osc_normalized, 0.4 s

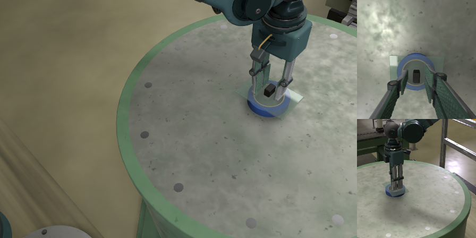R 311 -919 58, 0 0 -100, 70 71 0, 45. Camera -272 -738 707, 60 7 -79, 0 -100 -10

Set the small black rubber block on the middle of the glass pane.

[0.001, -0.002, 0.091, 0.000, 0.000, 0.000, -0.19]
